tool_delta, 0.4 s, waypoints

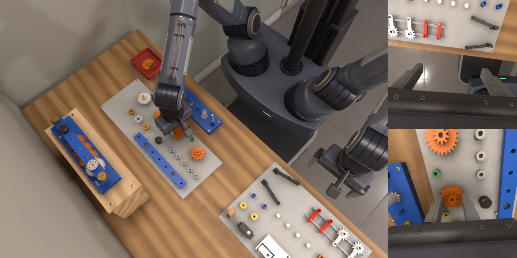R -100 956 420, 0 100 -1, -78 0 -62, 34. L 323 821 214, 0 100 0, -70 0 71, 110. Base. Camera 990, -4 91 41, 100 4 0

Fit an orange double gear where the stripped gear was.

R500500502501499500483 L500500500500500500500
